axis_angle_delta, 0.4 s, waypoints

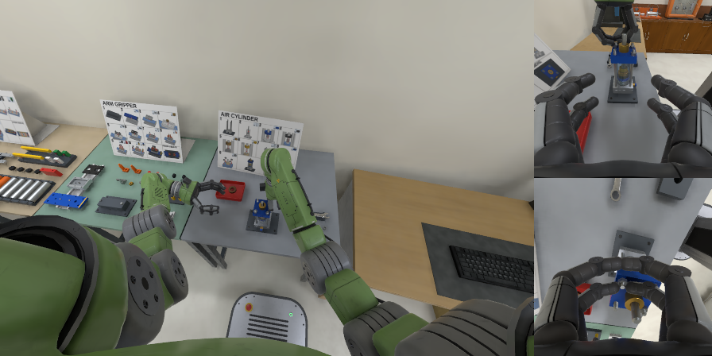R 486 41 149, 0 0 -100, -97 -25 0, 0, tips 19 -6 130, 18 4 130, -18 11 131, -18 -13 131. L 461 259 160, 0 -97 -26, -100 0 0, 72, tips 18 44 147, 18 -44 147, -18 -43 147, -18 44 146. Base. Camera 106 14 843, 58 8 -81, 14 -99 0

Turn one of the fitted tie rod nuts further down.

right position: 0.1 -0.1 -0.1; rotation: -0.27 0.06 0.96 0.3; gripper: 1.5; thumb: 0.0 -0.9 0.1; index: 0.0 1.1 0.1; middle: 0.0 0.6 0.0; ring: 0.0 -0.3 0.0
left position: 0.0 0.0 0.0; gripper: 7.2; thumb: 0.0 0.0 0.0; index: 0.0 0.0 0.0; middle: 0.0 0.0 0.0; ring: 0.0 0.0 0.1
base: 0.0 0.0 0.0
